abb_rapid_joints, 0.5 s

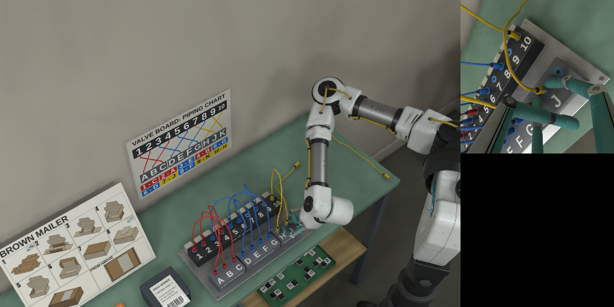R joints 90 23 -115 123 -134 95 136, 450 -96 73, 55 -26 -79, -70 38 -61, 49, tips 0 54 154, 17 10 200, -16 10 200. Torso joints 398. Base. Camera 272 938 1565, 23 -63 -74, -95 -32 -2
MoveAbsJ [89.5,22.6,-114.7,123.4,-134.1,95.2,135.6], vmax, fine, tool0;
g_MoveTo 48.7;
Set_thumb [0.0,53.6,154.1];
Set_index [17.4,9.9,200.0];
Set_middle [-16.0,9.6,200.0];
Set_torso [398.2];
Set_base [0.0,0.0,0.0];

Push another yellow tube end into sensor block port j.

MoveAbsJ [92.3,29.9,-110.4,120.9,-122.4,86.3,124.2], vmax, fine, tool0;
g_MoveTo 48.3;
Set_thumb [0.0,53.6,154.2];
Set_index [17.0,9.8,199.9];
Set_middle [-15.9,9.3,200.0];
Set_base [0.0,0.1,0.0];
